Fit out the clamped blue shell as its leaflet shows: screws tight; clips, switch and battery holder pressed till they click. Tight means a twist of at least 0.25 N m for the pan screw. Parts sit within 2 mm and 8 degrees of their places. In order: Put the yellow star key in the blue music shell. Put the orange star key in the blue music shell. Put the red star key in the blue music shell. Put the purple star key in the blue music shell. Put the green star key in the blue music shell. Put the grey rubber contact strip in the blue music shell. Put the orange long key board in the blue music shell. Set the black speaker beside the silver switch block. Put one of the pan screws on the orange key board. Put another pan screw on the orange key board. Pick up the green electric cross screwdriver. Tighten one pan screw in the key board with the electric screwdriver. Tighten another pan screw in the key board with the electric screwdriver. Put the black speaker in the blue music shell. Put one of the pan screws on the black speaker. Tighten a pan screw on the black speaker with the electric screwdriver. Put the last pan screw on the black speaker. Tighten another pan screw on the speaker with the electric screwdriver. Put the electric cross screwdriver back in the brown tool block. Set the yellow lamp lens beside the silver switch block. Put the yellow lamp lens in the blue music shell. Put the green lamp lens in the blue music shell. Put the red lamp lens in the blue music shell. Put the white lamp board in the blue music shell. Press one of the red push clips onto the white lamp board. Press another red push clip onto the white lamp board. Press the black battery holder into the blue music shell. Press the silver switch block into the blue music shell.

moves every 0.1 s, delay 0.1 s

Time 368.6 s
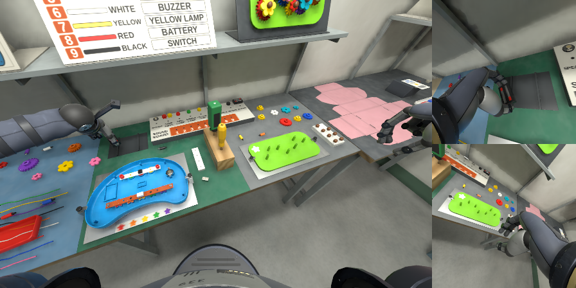C549 R603568305500600500491500600019t515529624i524564625m506563625r490540566l479539560e635561220 L392614352508599507571499430050t515485624i523420626m506420625r490458556l478458551e364549257 E500549

R498499499 L498499497 B468498564
B471498559
B476499548
L502500502500500501500 B483499533
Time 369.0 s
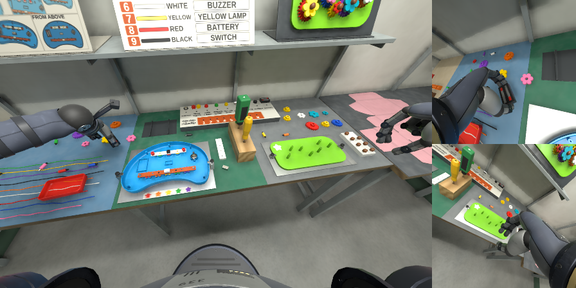C549 R603567305500600500491500600019t515529624i524564625m506563625r490540566l479539560e636561220 L392614352508599508571499430050t515485624i523420626m506420625r490458556l478458551e365550262 E500549

B492500515
R502500500 L502501503
R502501501
hold
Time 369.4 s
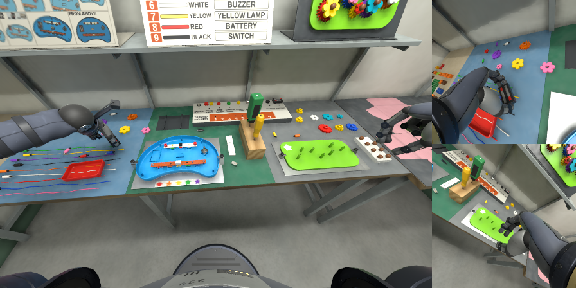C549 R603567305500600500491500600019t515529624i524564625m506563625r490540566l479539560e636561220 L392614353508599508571500429050t515485624i523420626m506420625r490458556l478458551e365549263 E500549

hold
hold
hold
L500500500
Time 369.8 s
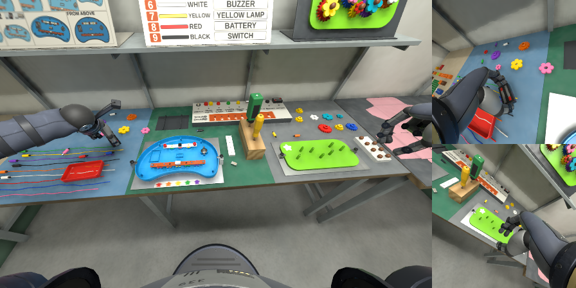C549 R603567305500600500491500600019t515529624i524564625m506563625r490540566l479539560e636561219 L392614353508599508571500430050t515485624i523420626m506420625r490458556l478458551e365549263 E500549

hold
hold
L503499499500502500500
L507499498500505500500
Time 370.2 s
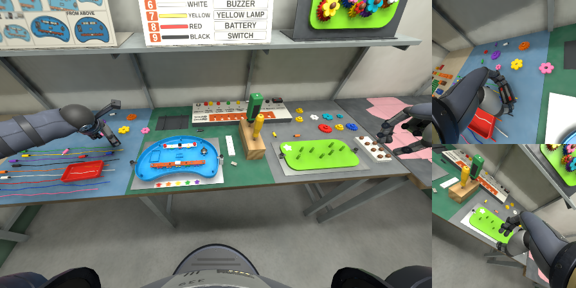C549 R603568305500600500491500600019t515529624i524564625m506563625r490540566l479539560e636561219 L392614352508599508571500429050t515485624i523420626m506420625r490458556l478458551e365549263 E500549

L512499496500509500500
L516498494500512500500
L519498494500515500500
L521498494500516500500
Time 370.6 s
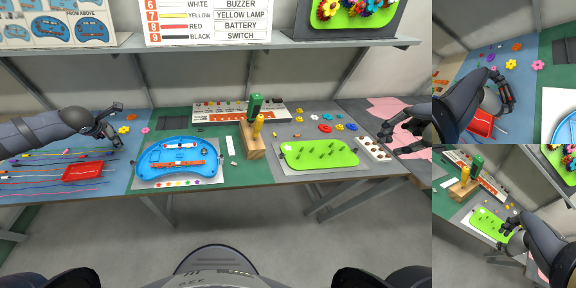C549 R603568305500600500491500600019t515529624i524564625m506563625r490540566l479539560e636561219 L397613351508599507562500422050t515485624i523420626m506420625r490458556l478458551e365550261 E500549

L523499494500517500500
L524499494500517499500
L523498494500517499500
L522498493500517500500
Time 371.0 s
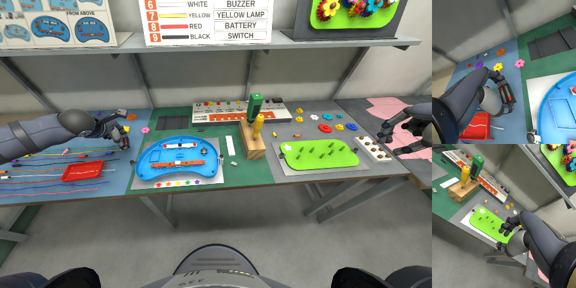C549 R603568305500600500491500600019t515529624i524564625m506563625r490540566l479539560e636561219 L408613348510599504538500407050t515485624i523420626m506420625r490458556l478458551e364550259 E500549

L523498493500517500500
L525499494500516500500
L531500493500513500500e502496507
L537503491500510499500e506495515
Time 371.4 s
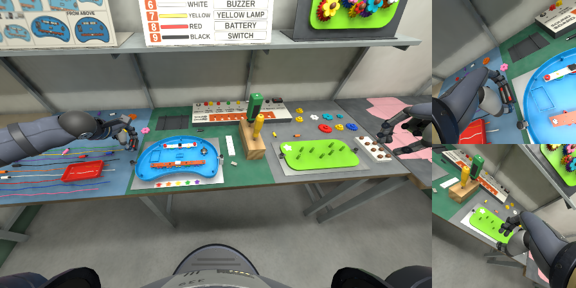C549 R603567305500600500491500600019t515529624i524564625m506563625r490540566l479539560e636561219 L418612345510599502515500401050t515485624i523420626m506420625r490458556l478458551e364550260 E500549

L537508491
L531514492
L520517494
L511516497
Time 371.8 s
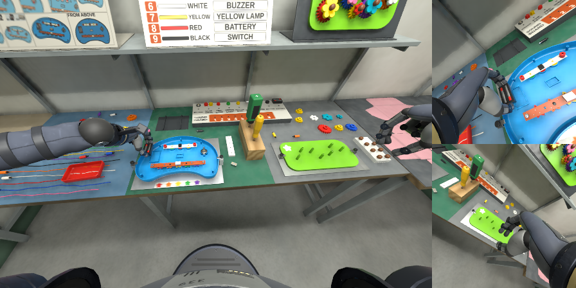C549 R603568305500600500491500600019t515529624i524564625m506563625r490540566l479539560e636561219 L431616342511599501508500400050t515485624i523420626m506420625r490458556l478458551e367550266 E500549

L504512498
L501508499
L500504500
hold
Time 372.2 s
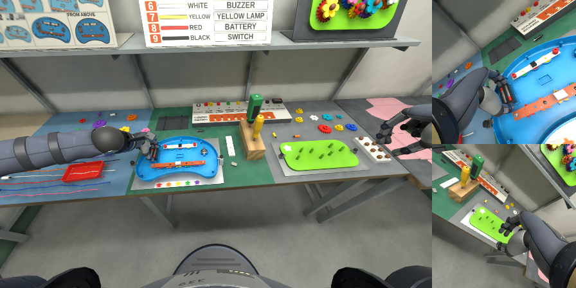C549 R603568305500600500491500600019t515529624i524564625m506563625r490540566l479539560e636561219 L434622341511599501508500400050t515485624i523420626m506420625r490458556l478458551e368552269 E500549

hold
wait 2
L500501500501501499500
L500502501502502498500
hold
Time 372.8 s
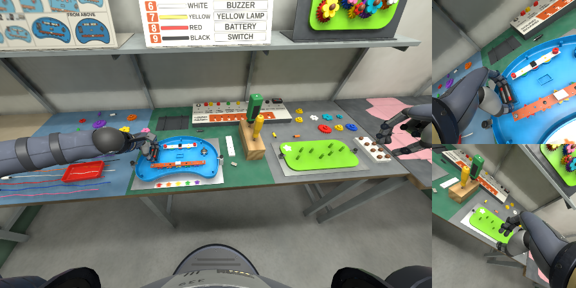C549 R603568305500600500491500600019t515529624i524564625m506563625r490540566l479539560e636561219 L434622341512599502507501400050t515485624i523420626m506420625r490458556l478458551e367553268 E500549

L499501500
L500501500
hold
hold
L500501500
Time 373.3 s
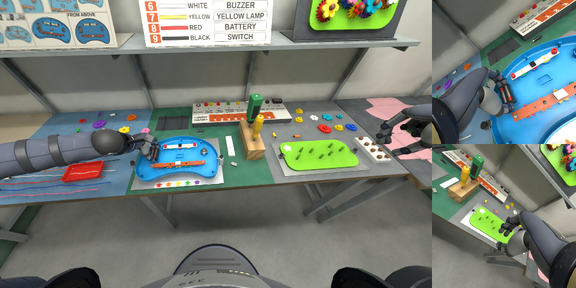C549 R603568305500600500491500600019t515529624i524564625m506563625r490540566l479539560e636561219 L435622341513599503507502400050t516485624i523420626m506420625r490458556l478458551e367553268 E500549

L500502500
L500504500
L500505500
L500506500
L500507500
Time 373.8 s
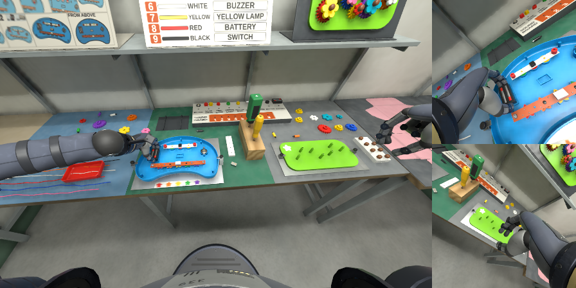C549 R603568305500600500491500600019t515529624i524564625m506563625r490540566l479539560e636561219 L435623342513599504507503400049t516485624i523420626m506420625r490458556l478458551e367553269 E500549

L500507500499500499500
hold
Lt500489498i500505499m500504500r500499499
hold
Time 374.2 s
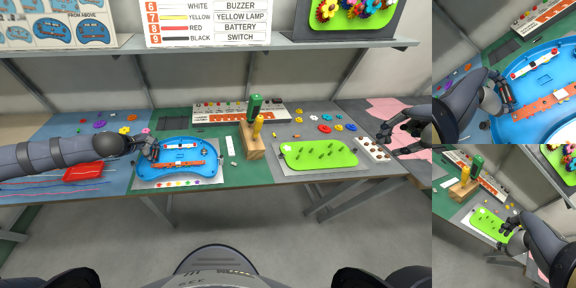C549 R603568305500600500491500600019t515529624i524564625m506563625r490540566l479539560e636561219 L435623342513599505507505400050t515485624i523421625m506421625r490458556l478458551e367554268 E500549

hold
Lt500483498i500507500m499506500r500500501
Lt501476496i500511499m499510499
hold
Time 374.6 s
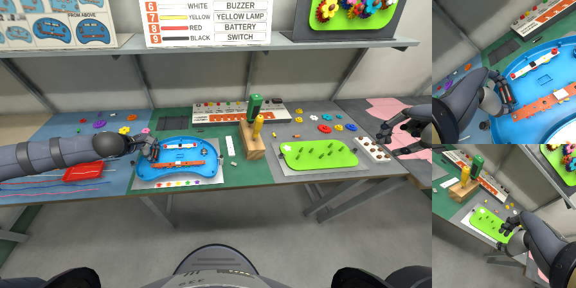C549 R603568305500600500491500600019t515529624i524564625m506563625r490540566l479539560e636561219 L435623342513599505507505400049t515485624i524421625m506420625r490457556l478458551e367554268 E500549

L499507500t502476495i499512498m500511498r500499500
hold
L500508500t502476495
L500509500
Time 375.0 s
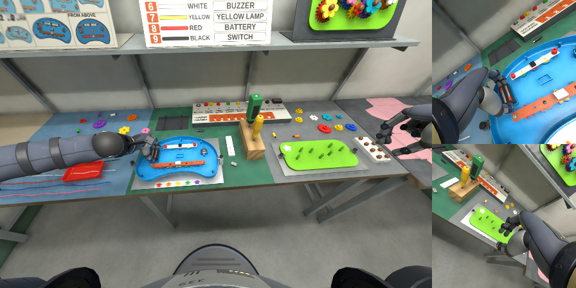C549 R603568305500600500491500600019t515529624i524564625m506563625r490540566l479539560e636561219 L434623342513599506507505400048t515484624i524421625m507421625r490457556l478458551e367554268 E500549

hold
hold
L500509500
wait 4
L500501502500500500500
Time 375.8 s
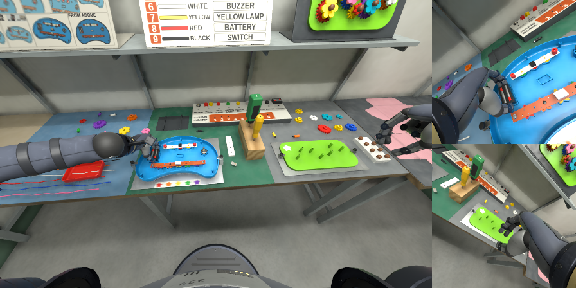C549 R603568305500600500491500600019t515529624i524564625m506563625r490540566l479539560e636561219 L434623342513599506507505400048t515485624i524421625m507421625r490457556l478458551e367554268 E500549

hold
hold
hold
L500500500500500500500
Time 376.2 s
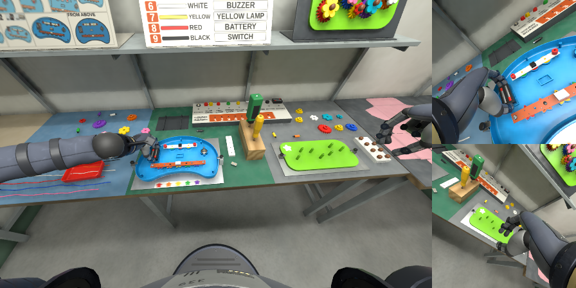C549 R603568305500600500491500600019t515529624i524564625m506563625r490540566l479539560e636561219 L435623342512599507507506400048t515485624i524421625m507421625r490457556l478458551e367554268 E500549

Lt503475495
hold
hold
hold
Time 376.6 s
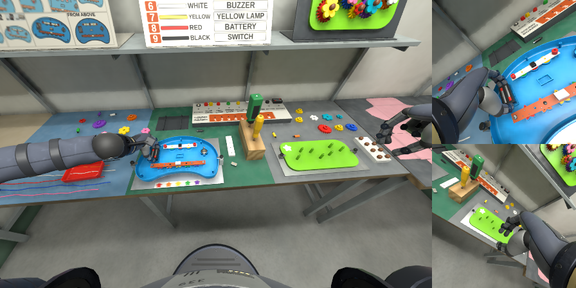C549 R603568305500600500491500600019t515529624i524564625m506563625r490540566l479539560e636561219 L435623342512599507507507400048t515485624i524421625m507421625r490457556l478458551e367554267 E500549

Lt501487498i500506499m499505499
Lt499500500i500501500m500501500
Lt500502500i500499500m500498500
Lt500502500i500497500m500497500
Lt500502500i500496500m500495500
Lt500502500i500496500
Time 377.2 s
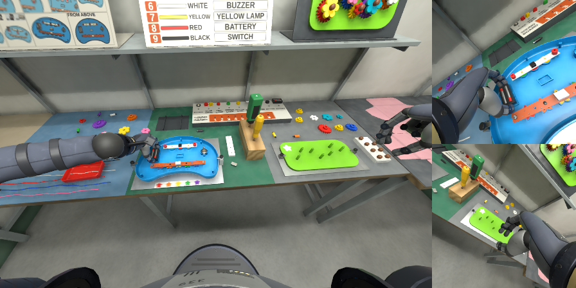C549 R603568305500600500491500600019t515529624i524564625m506563625r490540566l479539560e636561219 L435623342512599507507506400053t515488624i524420625m507420625r490457556l478458551e367554267 E500549

Li500499500m500495500
hold
L499501501499500500500m500495500
L500502500496500499500
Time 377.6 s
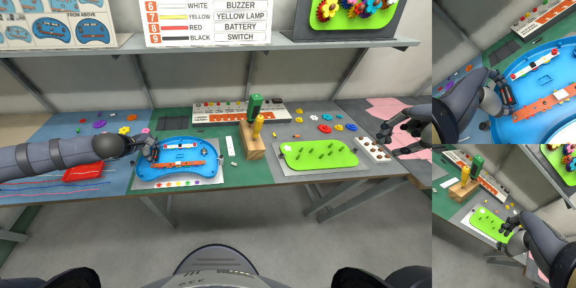C549 R603568305500600500491500600019t515529624i524564625m506563625r490540566l479539560e636561219 L435623342512599507506506400057t515489624i524417625m507418625r490457556l478458551e367554268 E500549

L500501500496500499500m500495501
L499498500m500495501
L499496500
L499495501
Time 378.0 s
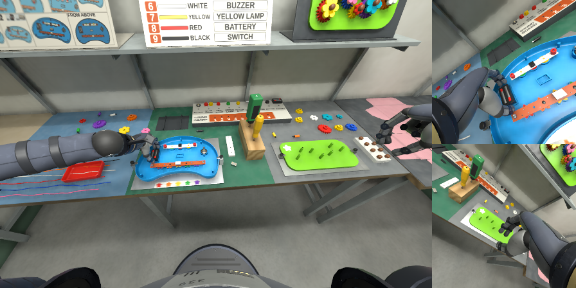C549 R603568305500600500491500600019t515529624i524564625m506563625r490540566l479539560e636561219 L435622341513599504506503400058t515490624i524417625m507415625r490457556l478458551e367553268 E500549

Lm499498500
Lm499501500
L500499500m500503500
hold
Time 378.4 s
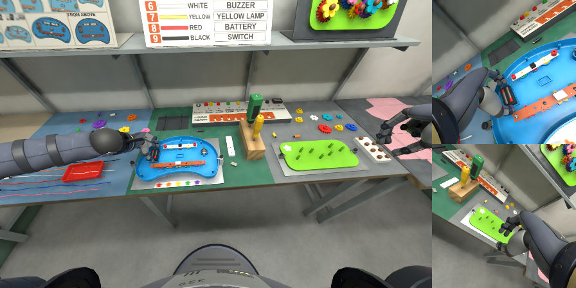C549 R603568305500600500491500600019t515529624i524564625m506563625r490540566l479539560e636561219 L435621341513599504506503400059t515490624i524417625m507413625r490457556l478458551e367553267 E500549

Lt500501500m500503500r500502502l500501502
Lt500495500i500505500m499505500r500503510l501503509
Lm499505500
Li500505500m500505500
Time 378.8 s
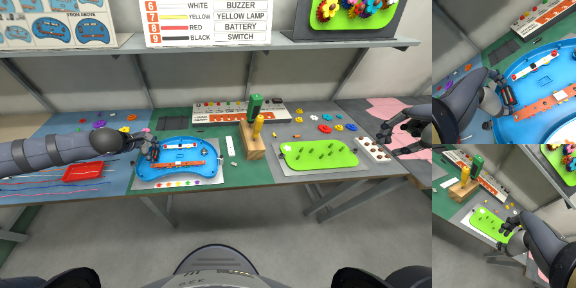C549 R603568305500600500491500600019t515529624i524564625m506563625r490540566l479539560e636561219 L435621341513599504506503400057t515489624i524418625m507417625r490459559l478459553e367553267 E500549

Lt500496500i500505500m500505500
Lt500496500i500505500m500505500
Lt500496500i500505500m500505500
Lt500496500i500505500m500505500
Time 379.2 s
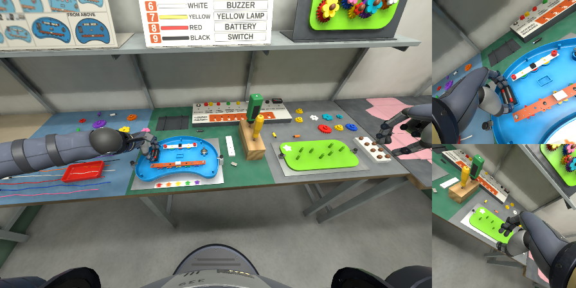C549 R603568305500600500491500600019t515529624i524564625m506563625r490540566l479539560e636561219 L435621341513599503506503400044t515483625i524425625m506423625r490460566l479461560e367553267 E500549

Lt500496500i500504500m500505500
Lt500496500i500504500m500501500
Lt500495500i500504500
Lt499500500i500504500m500500499
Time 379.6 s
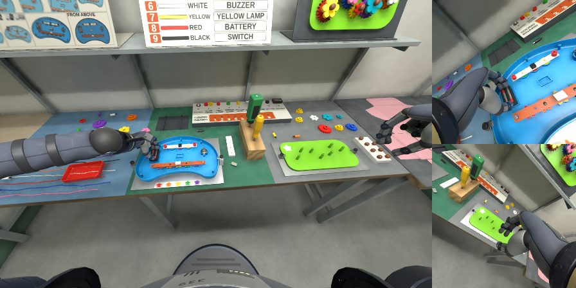C549 R603568305500600500491500600019t515529624i524564625m506563625r490540566l479539560e636561219 L435621341513599504506503400036t515479625i524431625m506426626r490460566l479461560e367553267 E500549

Lt500501500i500504500
L500500500499500504500i500504500
L501499500497500511500i500504500
L503498500497500512500i500504500
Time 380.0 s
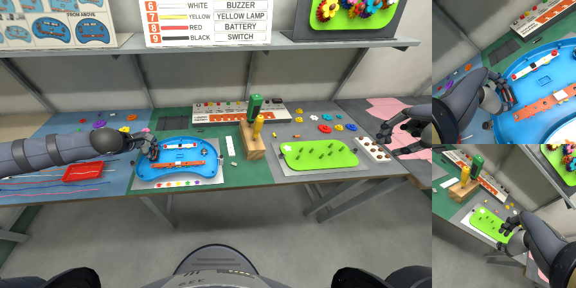C549 R603568305500600500491500600019t515529624i524564625m506563625r490540566l479539560e636561219 L435621341509600502506502400034t515480625i524436625m506425625r490460566l479461560e369552271 E500549

L502498499498500507500i500505500
Li500505500
Li500505500
Lt500493499i499501500m500503500
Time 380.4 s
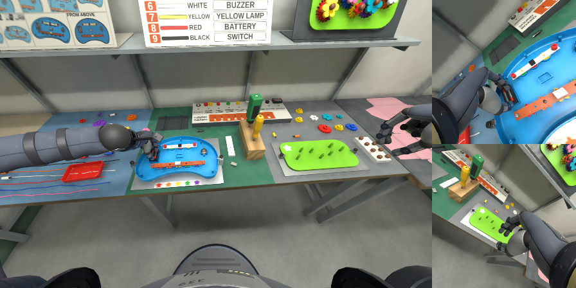C549 R603568305500600500491500600019t515529624i524564625m506563625r490540566l479539560e636561219 L435620341500600500506500400031t515480625i524442625m506426625r490460566l479461560e370551273 E500549

Lt501483497i499504498m500507499r500500497l500500498
Lt500494500i500501500m500505500r500501500l500501500
L500499500t500497500m500504500r500500501l500500501
Lt499500501m500504501l500500501
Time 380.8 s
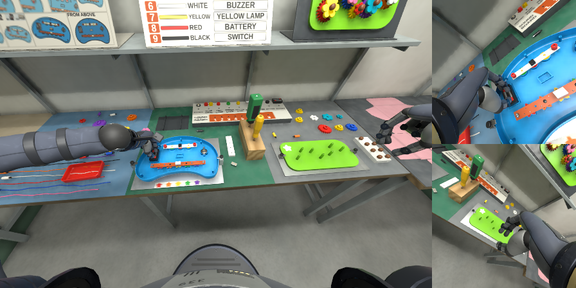C549 R603568305500600500491500600019t515529624i524564625m506563625r490540566l479539560e636561219 L435620341500600500506500400016t516469624i523444625m506431625r490460565l479461559e370551273 E500549

L500501500t500497500m500504500
L500502500m500505500
L500503500t500496500m500505500
L500502500m500505500
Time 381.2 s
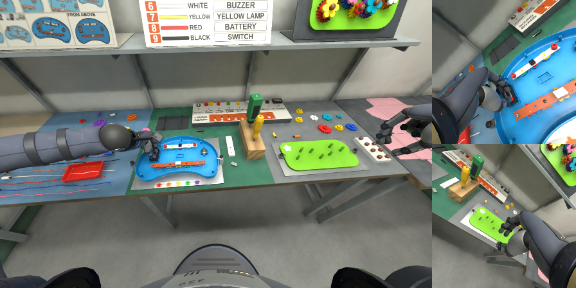C549 R603568305500600500491500600019t515529624i524564625m506563625r490540566l479539560e636561219 L435621341500600500506500400013t515468624i524444625m506435625r490460567l478461560e370552273 E500549

L500502500t500497500m500505500
L500503500t500496500m500505500
L500504500t500496499i500503499m500502499r500500499
L500504500t501487496i499507498m500505497r500500497l501500498
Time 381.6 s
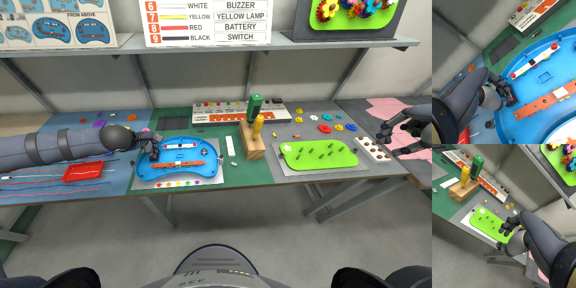C549 R603568305500600500491500600019t515529624i524564625m506563625r490540566l479539560e636561219 L435621341500600500506500400007t515465624i524444625m506442625r490460567l478461560e370552274 E500549

L499505500t502479492i498510496m499508495
L499505501t503479491m499508496r500500497l501500497
L499505500t502486494r500500497
L499505500m500504499r500500497l501500497
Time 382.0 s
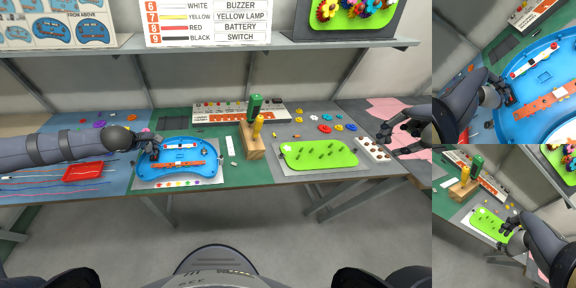C549 R603568305500600500491500600019t515529624i524564625m506563625r490540566l479539560e636561219 L435622341500600500506500400000t514455621i523450623m505448622r490460563l479461557e370552274 E500549

Lr500500497
Lr500500497l500500498
Ll500500498
L499501500t503489496i499504499r500499497l500500498
Lm500503499l500499498
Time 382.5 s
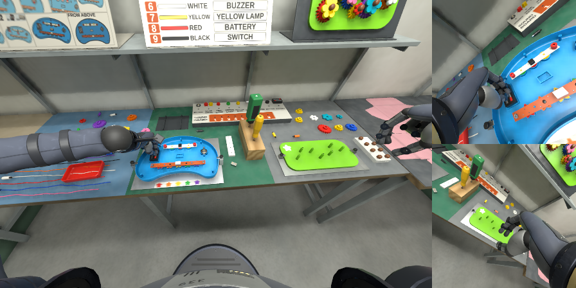C549 R603568305500600500491500600019t515529624i524564625m506563625r490540566l479539560e636561219 L435622341500600501506501400000t514455621i523450623m506448622r490460559l479461554e370552274 E500549

hold
Li499504498r499499498l500499499
Lm500504498l500499499
Lr499499499
Rt500498500i500502500m501502500 L499500500t500512503i501490502m501491503r500501510l500501508
L500494500t500515503i502487502m500488503
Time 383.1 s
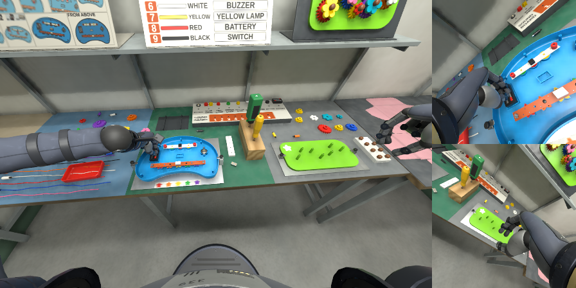C549 R603568305500600500491500600019t515529624i524564625m506564625r490540566l479539560e636561219 L435622341500600500506500400000t515455622i523449623m506448623r490458556l478459551e370552274 E500549

R498500501 L499486499r500501508
R493500503500501500500 L497475496500502500500i500493501
R486501506500502500500 L492468493500505500500m500498500
R478501511500504500500 L487463489500506500500i499499500
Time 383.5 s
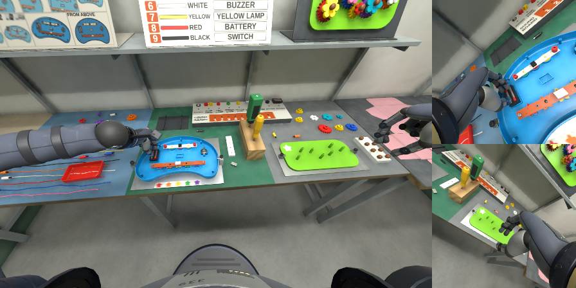C549 R602568305500600500491500600023t515528624i524566625m507565625r490540566l479539560e636560219 L434616340500600500505500400018t515469625i525437625m506436626r490460566l478461559e369550271 E500549

R470502516500505500500 L482461486500507500500
R463503520500506500500 L480461485500507500500
R458503523500507500500 L479462484500507500500
R455502525500507500500 L478463482499507500500
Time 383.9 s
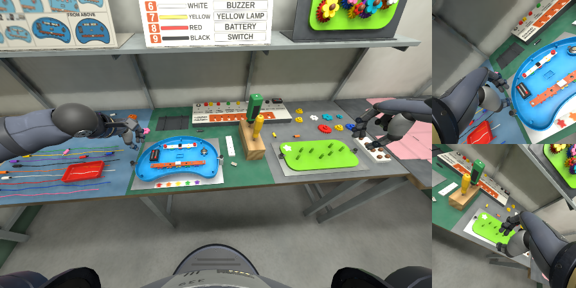C549 R588569313500600500500500600023t515527624i524566625m507565625r490540566l479539560e637551236 L426597334500600501494501400019t515470625i524436625m506436626r490460566l478461560e363548254 E500549

R455502525500507500500 L477464482499507500500
R454504523500507500500e487475555 L477465483500507500500
R453507522501507500500e481476555 L477465484500506500500
R454509521501507500500e476478554 L480467485499506500500
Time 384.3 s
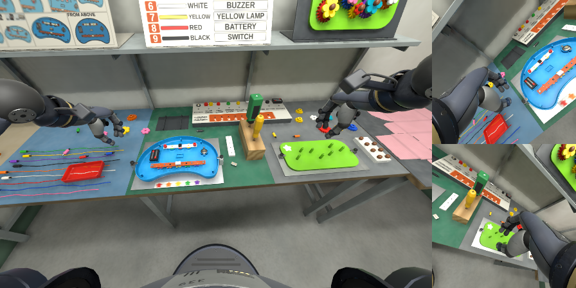C549 R571571322500600499509501600023t515527624i524566625m507565625r490540566l479539560e634543254 L418584327500600501485501401019t515470625i524436625m506436626r490460566l478461560e360550244 E500549

R455513519500507500500e471482553 L483470487499506500500
R456518517500507500500e469487550 L487477490499504500500
R458523513500507500500e467493546 L491484492500503501500
R460527509501507500500e466498542 L494490495
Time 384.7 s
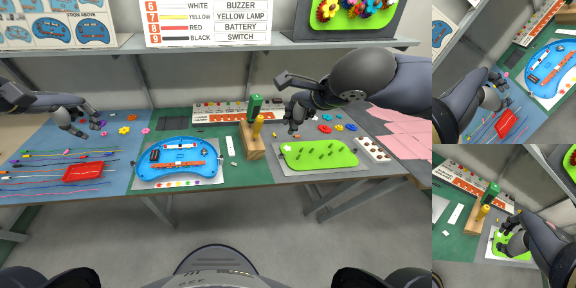C549 R549578331500600499520500598023t515527624i524566625m507565625r490540566l479539560e618535282 L410570321500600500477500403019t515470625i524436625m506436626r490460566l478461560e360551237 E500549

R462531506501508500500e466502539 L496494498500501500500
R464535504500508501500
R467539503500507500500 L500500500
R470542502500507500500
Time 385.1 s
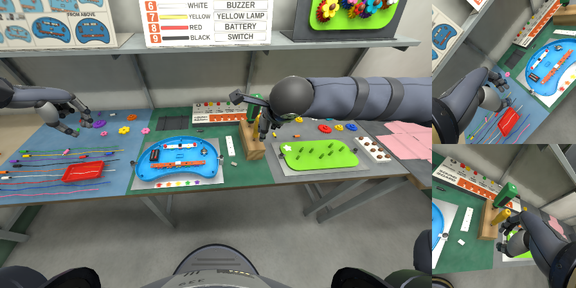C549 R535589334500600500530500595023t515527624i524566625m507565625r490540566l479539560e607536294 L408568320500600500475500403019t515470625i524436625m506436626r490460566l478461560e360551237 E500549

R473543501500507500500
R477544500501507500500e470521521
R480544500501506500500e471522517
R484540499500506501500e477523512
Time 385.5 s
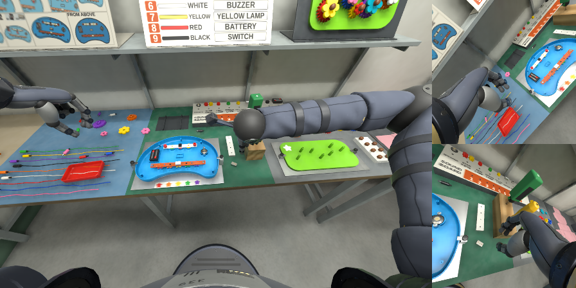C549 R523608334501600500540500592023t515527624i524566625m507565625r490540566l479539560e592545306 L408568320499600500475500403019t515470625i524436625m506436626r490460566l478461560e360551237 E500549

R489535499500505501500e482522508 Le500500500
R495527500500504500500
R498519500500503500500
R500514499
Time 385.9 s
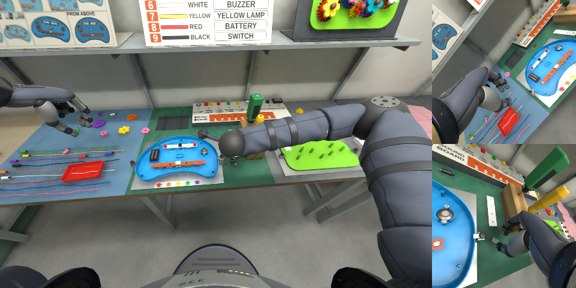C549 R518623334500600500547500588023t515527624i524566625m507565625r490540566l479539560e584554310 L409568320500600500475500403019t515470625i524436625m506436626r490460566l478461560e360551237 E500549

R500507500
hold
hold
hold
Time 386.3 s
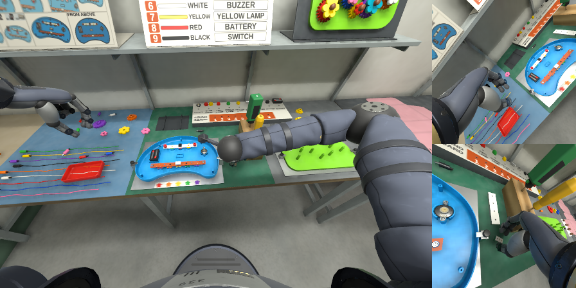C549 R518627334500600500548500588023t515527624i524566625m507565625r490540566l479539560e583556310 L408568320500600500475500403019t515470625i524436625m506436626r490460566l478461560e360551237 E500549

R500500500
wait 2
R500500499
R500502498500498500500
R499504498500496500500
R500505499
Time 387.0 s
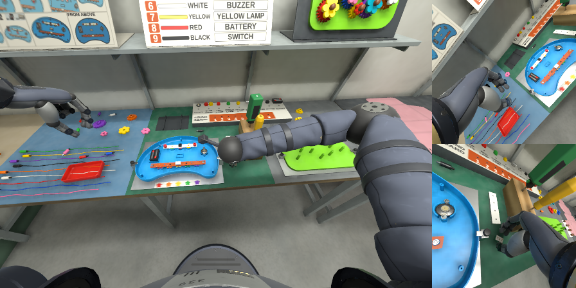C549 R517628334500600500546500589023t515527624i524566625m507565625r490540566l479539560e583557310 L408568320500600500475500403019t515470625i524436625m506436626r490460566l478461560e360551237 E500549

R501506500
R500506500501499500500
R500505500
R500502499500500500500
